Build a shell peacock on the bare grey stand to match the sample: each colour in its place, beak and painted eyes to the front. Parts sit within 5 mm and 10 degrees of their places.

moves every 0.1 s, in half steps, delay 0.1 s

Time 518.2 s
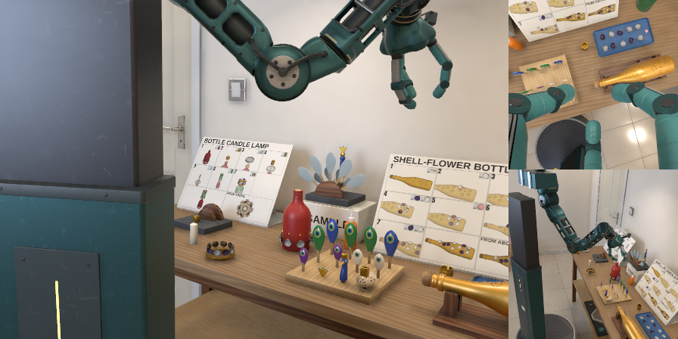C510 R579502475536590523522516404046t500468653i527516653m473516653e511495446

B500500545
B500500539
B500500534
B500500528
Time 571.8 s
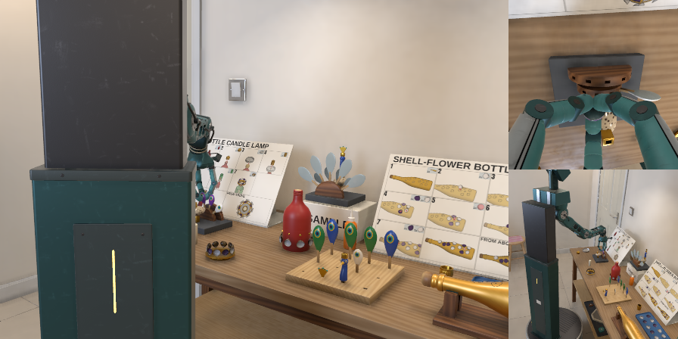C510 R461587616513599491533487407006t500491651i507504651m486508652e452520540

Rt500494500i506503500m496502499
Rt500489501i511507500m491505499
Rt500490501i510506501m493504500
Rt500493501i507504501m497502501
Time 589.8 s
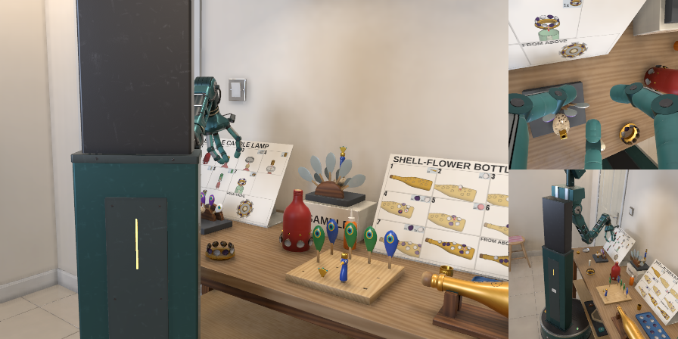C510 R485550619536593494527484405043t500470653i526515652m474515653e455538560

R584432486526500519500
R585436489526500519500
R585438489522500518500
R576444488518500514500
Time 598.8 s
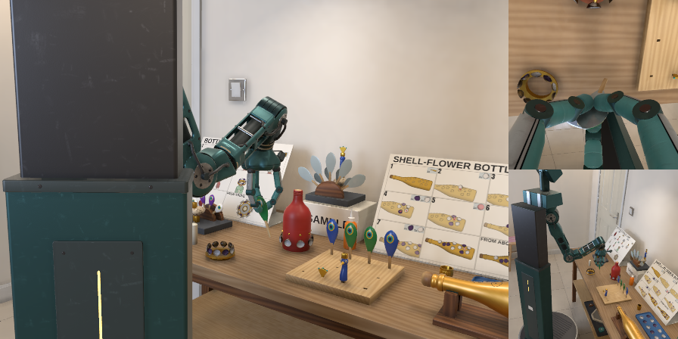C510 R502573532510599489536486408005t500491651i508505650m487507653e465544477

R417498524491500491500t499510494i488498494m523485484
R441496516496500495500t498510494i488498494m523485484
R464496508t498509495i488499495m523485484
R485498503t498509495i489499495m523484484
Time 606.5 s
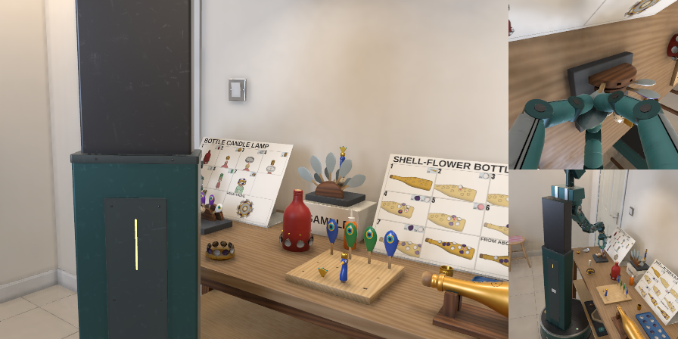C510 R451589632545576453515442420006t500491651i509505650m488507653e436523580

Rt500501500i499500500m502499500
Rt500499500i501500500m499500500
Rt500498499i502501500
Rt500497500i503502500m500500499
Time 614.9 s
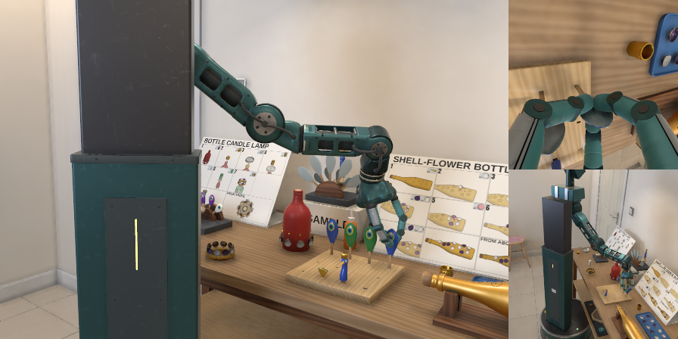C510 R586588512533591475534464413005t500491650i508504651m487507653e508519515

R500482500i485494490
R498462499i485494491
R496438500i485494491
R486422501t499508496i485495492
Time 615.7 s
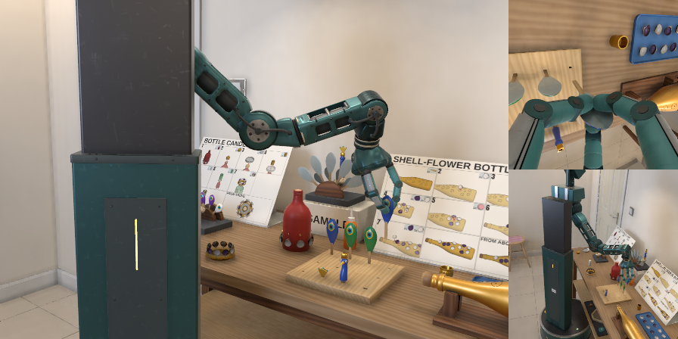C510 R581564513536590475531463412005t500491650i507504651m487507653e502526516

R479436532502510471500t499508496i485496492
R464438547503510470500t499508495i485497491m522487485
R447444560504508471500t499507496i485497492
R436456573506506476500t499507496i485497492
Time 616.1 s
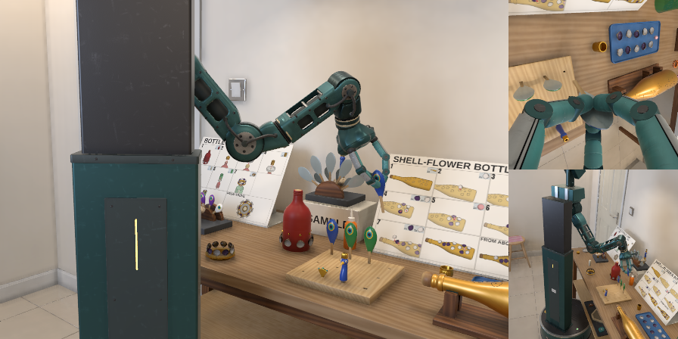C510 R575550522552581473517459410005t500491650i507504651m487507653e491534521

R432472582505504482500t499507496i485498492
R432486586503502490500t499507496i485498492
R433496587502500496500t499507496i485498492
R433502587501498498500t499507496i485498492
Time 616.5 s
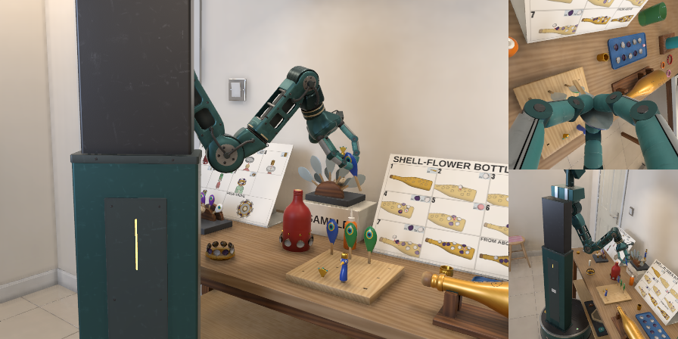C510 R560544540561575474510460409005t500491650i507504651m487507653e480540529

R433508587499496502500t499507496i485499492m523487484
R436514586497496505500t499507497i485499493
R436516586494498506500t499506497i486499493
R435520588494498506500t498506497i486499493
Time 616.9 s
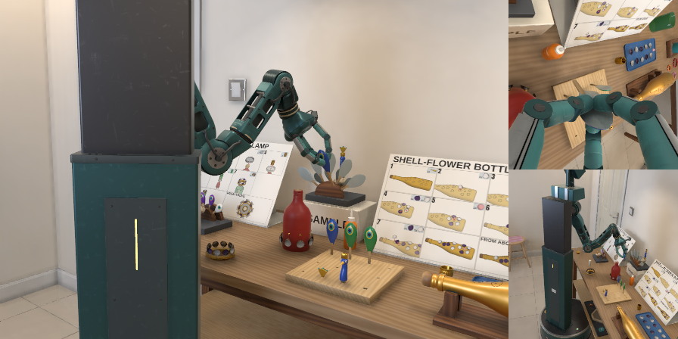C510 R546546559560576474513459410005t500491650i507504651m487507653e472542537

R435524588492496507500t498506497i486500493
R434524585489498508500t498506497i486500493m523486484
R433524584488498510500t498506497i486500494
R434526582486500509500t498506497i486500494
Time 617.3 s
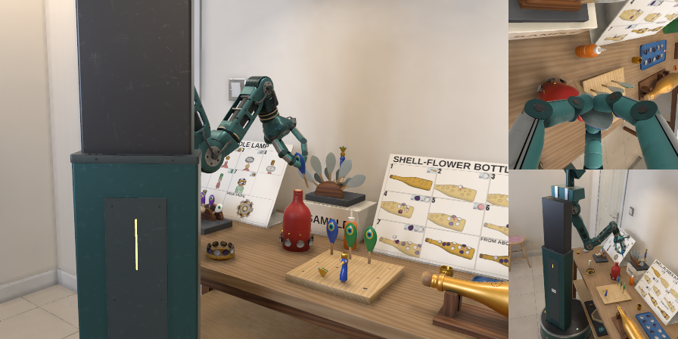C510 R532551578557577469516453413005t500491650i507504651m487507653e467541546

R432526582485500508500t498506497i486501494
R429524582483500507500t498506497i486501494
R427522581484502505500t498506497i486501494m524486483
R429520582486502501500t498506497i486501494
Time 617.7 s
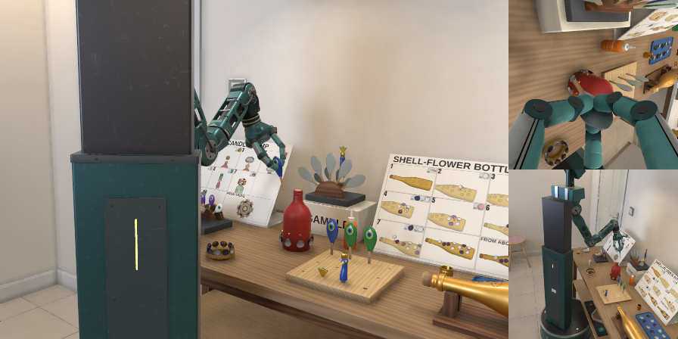C510 R517556596552575459518443420005t500491650i507504651m487507653e462538558

R432518586490502497500t498506497i486501494
R430516585496502495500t498506497i486501494
R425514578497500494500t498506497i486501494
R418514570497500494500t498506497i486501494
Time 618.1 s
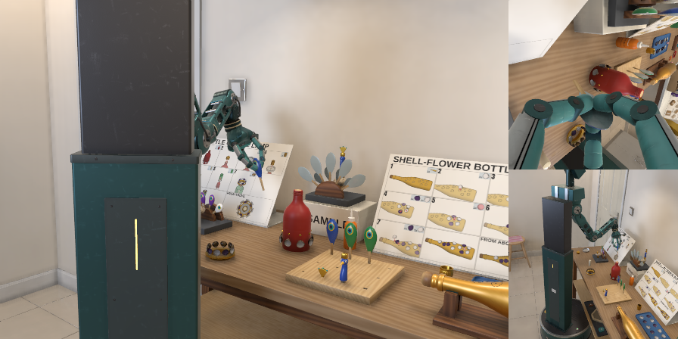C510 R501560614553570453515437424005t500491650i507504651m487507653e455531570

R410514559497500496500t498506497i486501494
R402514548497500496500t498506497i486501494
R397514536497500494500t498506497i486501494
R394518525496500495500t498506497i486501494
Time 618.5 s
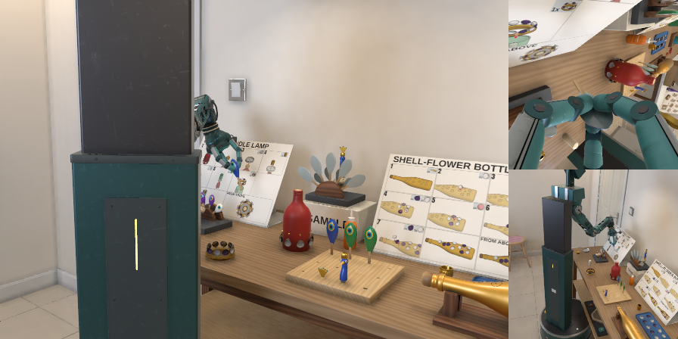C510 R481563627556566450512434426005t500491650i507504651m487507653e445525578

R393522513496500495500t498506497i486501494
R405526504497500496500t498506497i486501494
R426532495499500497500t498506497i486501494m524485482
R454532489t498506497i487501494
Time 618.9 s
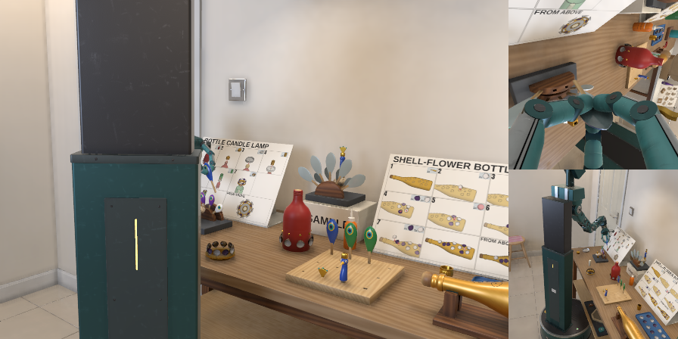C510 R459569629559562448509431428005t500491650i507504651m487507653e434522581

R482528488500500500500t498506497i487501494
R498520492t498506497i487501494
Rt498506497i487502494
R500502500t498506497i487502494
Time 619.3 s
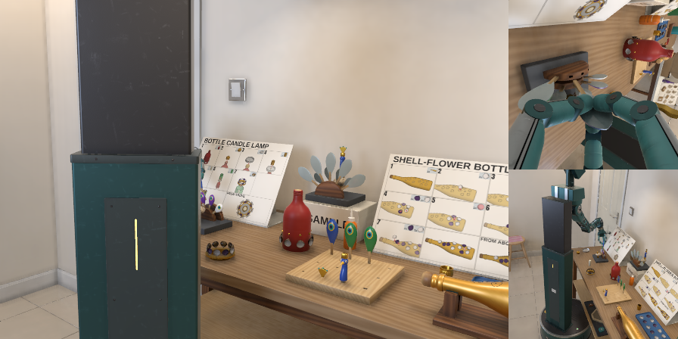C510 R455574627559562448509431428005t500491650i507504651m487507653e433524580

Rt498506497i487502494
Rt498506497i487501495
R503502499499502502500t498506497i487501495
R506504501501502503500t498506497i487501495
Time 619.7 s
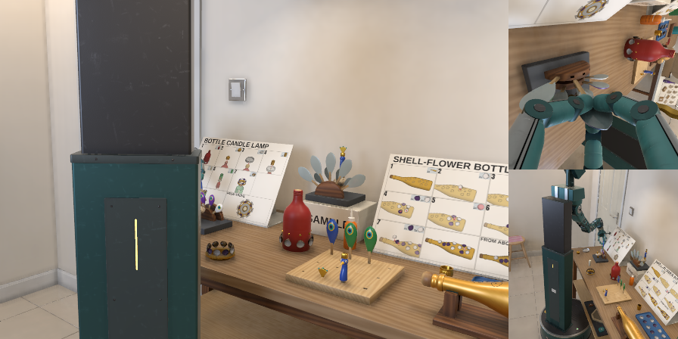C510 R455574627558562447509431429005t500491650i507504651m487507653e433523580

R508506502501502503500t498506497i487501494
R507508499501500503500t498506497i487501494
R505510498t498506497i487501494
R505510496t498506497i487502494
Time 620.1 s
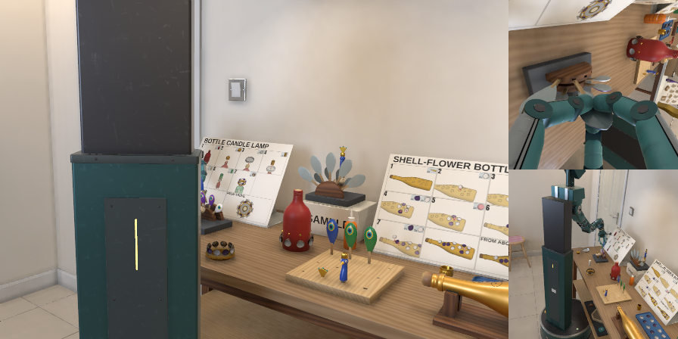C510 R457576627557563447510431428005t500491650i507504651m487507653e434524579

R505510496t498506497i487502495
R505510496t498506497i487502495
R505510496t498506497i487502495
R504510497t498506497i487501494
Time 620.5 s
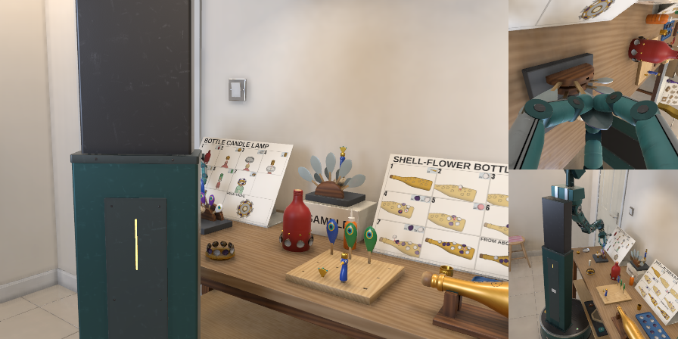C510 R458578626557563447510431428005t500491650i507504651m487507653e435525578

R504510497t498506497i487501494
R504510497t498506497i487501495
R505510496t498506497i487502495
R504508497t498506497i487502495
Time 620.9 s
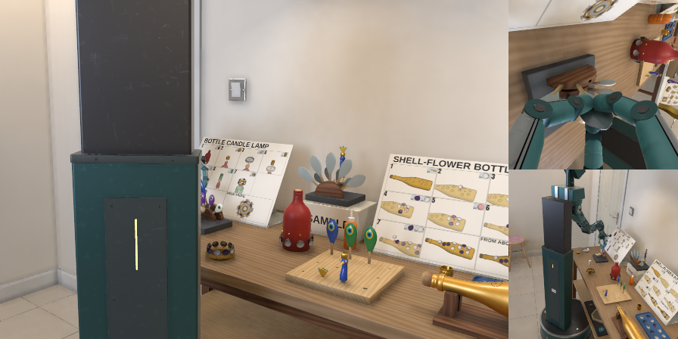C510 R458580625557563447510431428005t500491650i507504651m487507653e435526578

Rt498506497i487501494
Rt498506497i487501494
Rt498506497i487501494
Rt498506497i487502495
Rt499504498i493500497m515491491
Rt500501500i499500500m503498499
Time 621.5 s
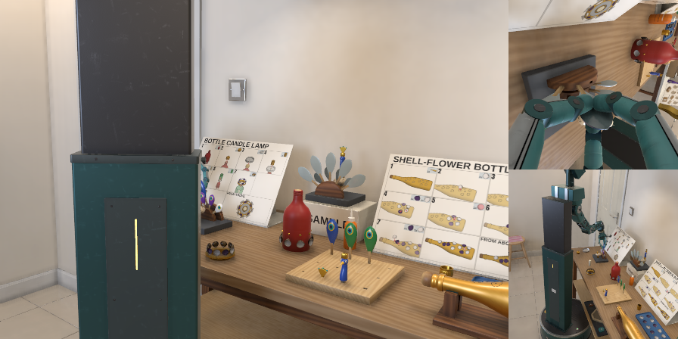C510 R459581625557563447510431428005t500491650i507504651m487507653e435525578

Rt500499500i501500500m499500500
Rt500498500i501501500
R501502498t500497500i502501500m500500499
Rt500497500i503502500m499500499
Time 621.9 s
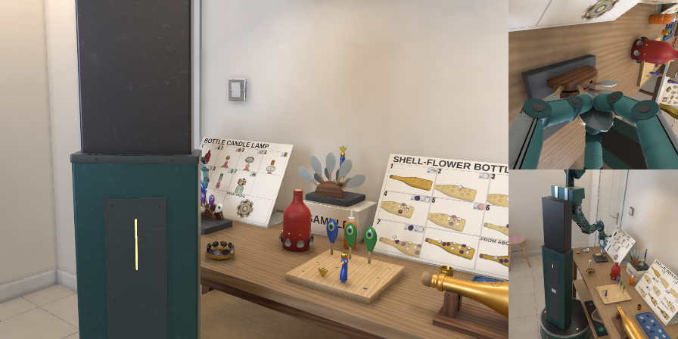C510 R459581625557563447510431428009t500489650i508505651m485509653e435526578

Rt500491501i509505501m495503499
Rt500488501i512507501m492505499
Rt500491501i509505501m495503500
Rt500495501i505503501
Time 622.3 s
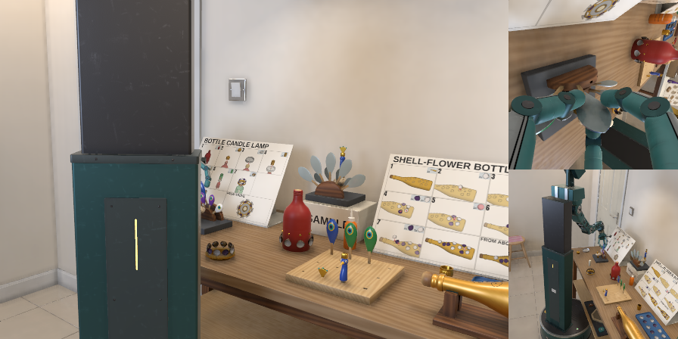C510 R459581625557563447510431428029t500478651i519511652m479512652e435526578

R499496502
R495488504
R498480504
R509476491501500503500
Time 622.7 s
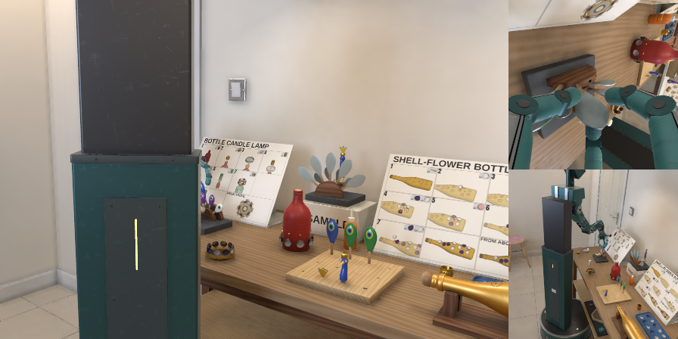C510 R458579626557563448510431428032t500476652i520512652m478513652e435525578

R527474474503500504500
R549474456504500505500
R565476442505500507500t500495500i505503500m496502500
R574476433505498507500t500494500i506503500m495503500
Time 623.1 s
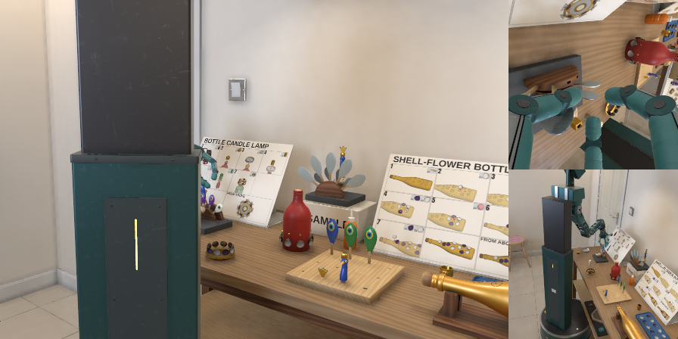C510 R467573617554568450513435425034t500475652i522512652m478513652e441534568

R578474430506498506500m496502500
R579472429504500505500
R580470434506500506500
R584466440509498505500
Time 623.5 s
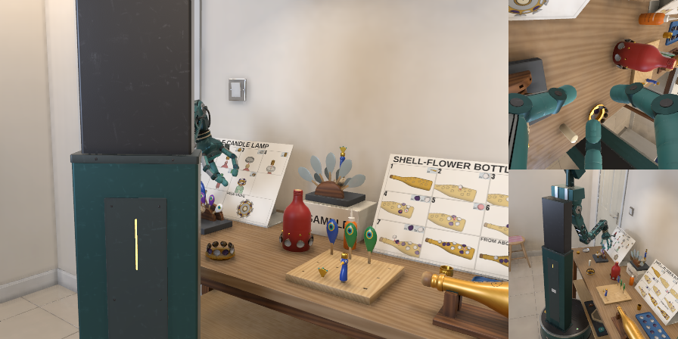C510 R485567602551573455517440422043t500470652i526515652m474515652e448541555

R586464448514498503500
R589460457519498499500
R591458460518498496500
R591458460517498493500
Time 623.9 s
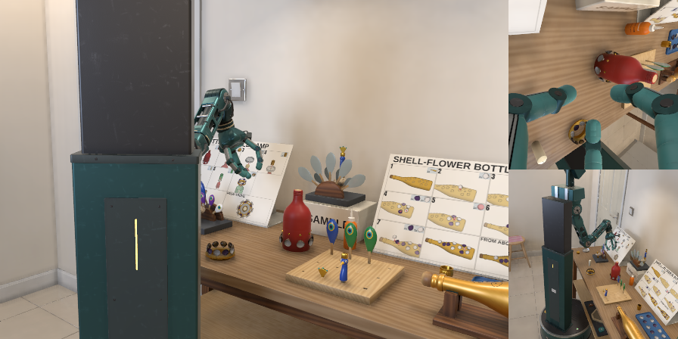C510 R504559592552579466519451415044t500470652i526515652m474515652e456543548

R589456461517498493500
R588458458517500493500
R590460455515502492500
R589462452511502492500
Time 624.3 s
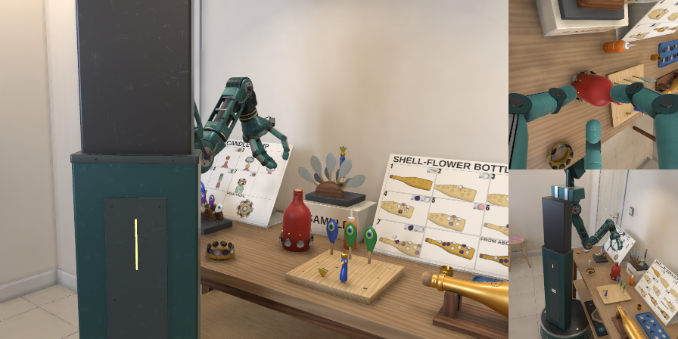C510 R524550583556580477518462409044t500470652i526515652m474515652e464543544

R586466448508502493500
R585472443507502495500
R583478438506502497500
R580488431
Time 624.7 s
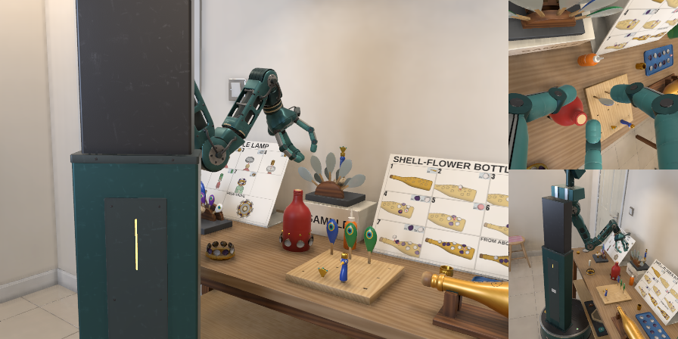C510 R542543570558579481515467407044t500470652i526515652m474515652e475540540

R575498427502502501500
R571510422498502504500
R565522421494500506500
R558536420493498510500
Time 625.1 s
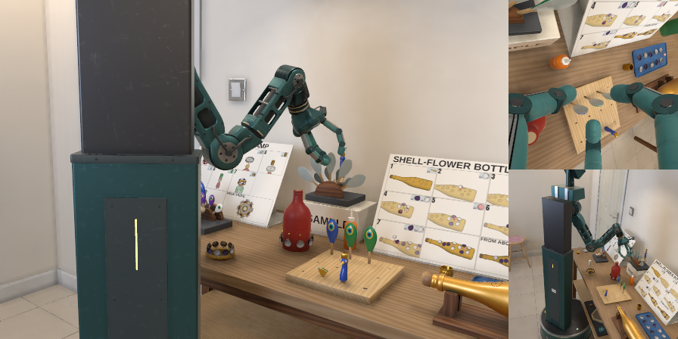C510 R558545553555581480516466407044t500470652i526515652m474515652e483538533

R548548422492498514500
R537558422492496519500
R522568428491494522500
R506578438491492525500
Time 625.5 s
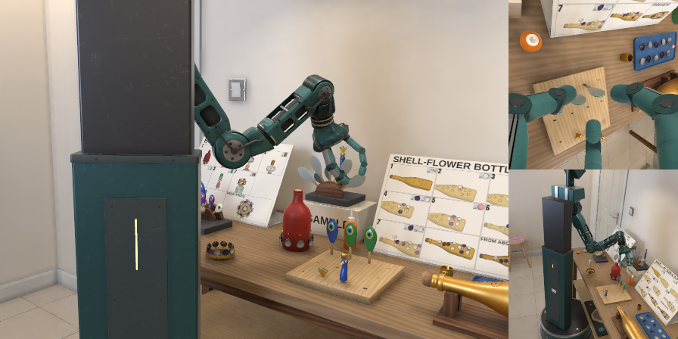C510 R566558536544586476523463410044t500470652i526515652m474515652e488536525

R497580451493490526500
R495572468495494518500
R499558481497496510500
R500542491
